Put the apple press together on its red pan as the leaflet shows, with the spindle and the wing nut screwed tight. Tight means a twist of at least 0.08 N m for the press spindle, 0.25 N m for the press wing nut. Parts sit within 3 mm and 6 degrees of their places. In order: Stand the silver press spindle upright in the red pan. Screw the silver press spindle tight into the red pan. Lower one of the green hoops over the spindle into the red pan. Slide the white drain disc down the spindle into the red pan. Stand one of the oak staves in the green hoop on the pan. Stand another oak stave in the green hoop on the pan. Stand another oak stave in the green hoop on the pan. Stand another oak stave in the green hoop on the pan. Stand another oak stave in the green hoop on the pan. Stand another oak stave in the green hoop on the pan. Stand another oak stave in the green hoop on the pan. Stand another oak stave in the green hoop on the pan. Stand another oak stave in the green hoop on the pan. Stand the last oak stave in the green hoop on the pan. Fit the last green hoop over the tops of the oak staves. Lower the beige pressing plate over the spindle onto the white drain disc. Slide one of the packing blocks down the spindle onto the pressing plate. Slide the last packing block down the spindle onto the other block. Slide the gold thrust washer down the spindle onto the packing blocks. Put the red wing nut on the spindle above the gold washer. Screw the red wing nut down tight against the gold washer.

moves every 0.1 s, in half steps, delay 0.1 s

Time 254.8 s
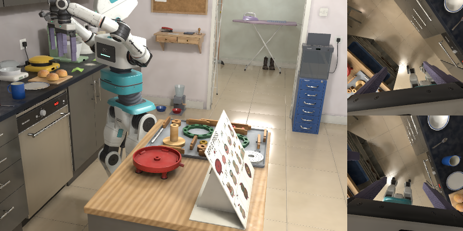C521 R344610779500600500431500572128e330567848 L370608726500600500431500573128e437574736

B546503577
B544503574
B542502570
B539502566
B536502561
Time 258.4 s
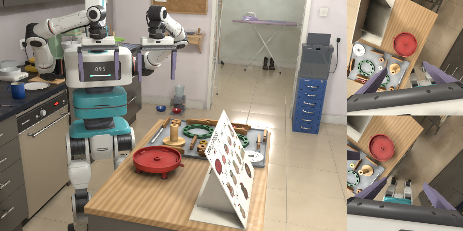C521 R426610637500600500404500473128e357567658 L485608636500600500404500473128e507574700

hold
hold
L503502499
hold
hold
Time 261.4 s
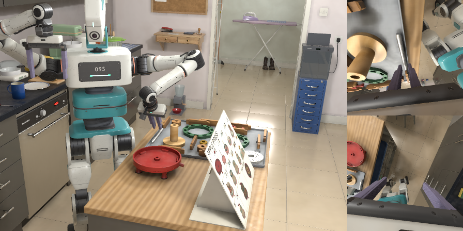C521 R372609641500600500400500508128e309573667 L484688700516582555404500528020e528602705

R502500501
hold
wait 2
L501504498
L501510498
L500512500
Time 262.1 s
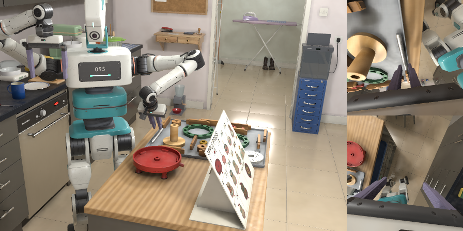C521 R372609641500600500400500508128e309572667 L484688700516582555404500528020e528602705

L500510500
L500510500
L501512498
L501512498500498500500
L500510500
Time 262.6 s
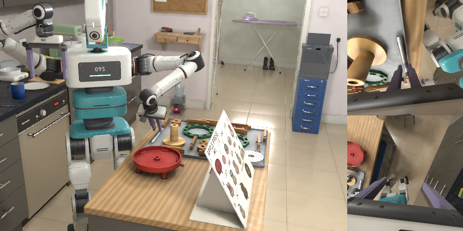C521 R372609641500600500400500508128e309572667 L485691700516582555404500528020e528604704

L500510500
L500510500
L500510500
L500510500
L503508499
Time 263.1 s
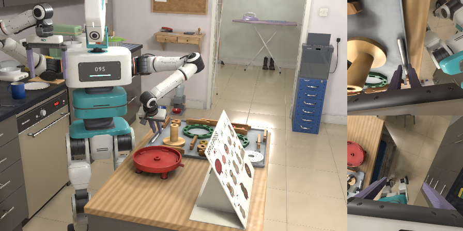C521 R372609641500600500400500508128e309572667 L485694700515582555404500527020e528605704

L505506498
L508504498
L509502496e501494503
L511500497
L511500497
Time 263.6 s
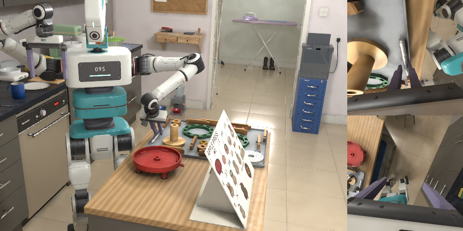C521 R372609641500600500400500508128e309572667 L486696700515582555404500527021e528606704

L511500497
L511500497e506512506
hold
hold
hold
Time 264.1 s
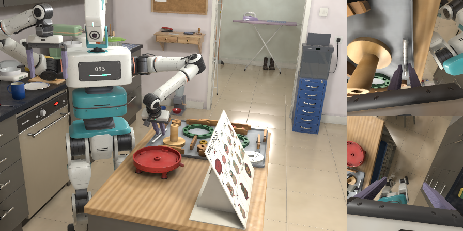C521 R372609641500600500400500508128e309572667 L489695699515582555404500527021e529607705

hold
hold
L501510503
L501518503500500500479
L502516501
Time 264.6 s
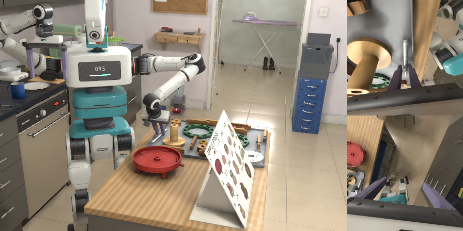C521 R372609641500600500400500508128e309572667 L488696699515582555404500527021e529608705

hold
L500502500
hold
hold
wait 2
L500478500
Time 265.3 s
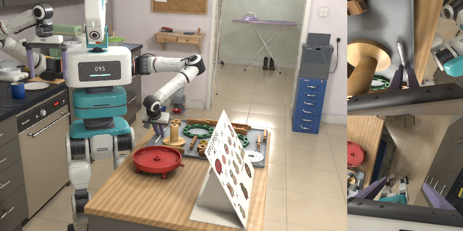C521 R372609641500600500400500508128e309572667 L488698699515582555404500527015e529608705

L498454495497500501500
L497436471484500500500
L497428446471498503500
L498432419457496504500e511456542
L497442403447494506500e510462544
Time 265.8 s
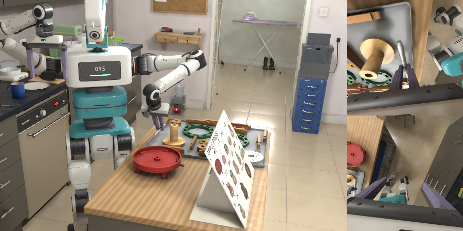C521 R372609641500600500400500508128e309572667 L488686693514588545404502526015e531602710

L497448396444494506500e511476542
L497450392443494508500e511488538
L497452387443496508500e512494533
L498454385443496508500e512500529
L498458385442494510500e511506526
